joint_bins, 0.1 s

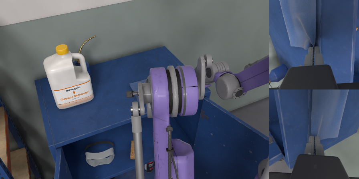R joints 8 16 139 5 46 -96, 537 -246 925, 64 -4 -77, 76 -5 64, 2. L joints -22 22 135 -17 49 -66, 555 0 925, 64 -4 -77, -77 5 -64, 2. Torso joints 330. Camera -190 335 1680, 70 -29 -65, -40 -92 -3

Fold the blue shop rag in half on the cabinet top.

128 129 129 128 128 128 3 128 128 128 128 128 128 5 128
